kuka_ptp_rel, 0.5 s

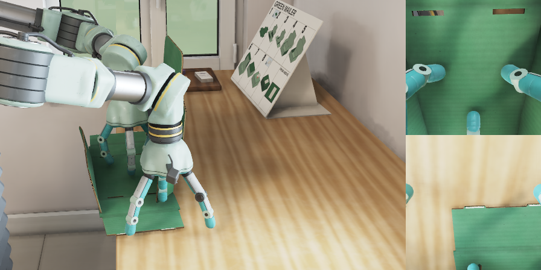R joints 86 38 -104 80 115 -87 -85, 568 -264 807, 0 0 -100, -89 46 0, 142, tips 0 -82 147, 71 41 147, -71 41 147. L joints 72 13 -84 87 -144 111 70, 503 16 803, 0 0 -100, 83 56 0, 74, tips 0 45 146, 39 -23 147, -39 -23 147. Torso joints 332. Base. Camera 495 -1341 1355, 12 93 -34, 99 -13 0

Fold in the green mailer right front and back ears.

L: PTP_REL {A1 -0.86, A2 1.86, A3 -0.06, A4 0.96, A5 -0.23, A6 -0.81, A7 0.16}
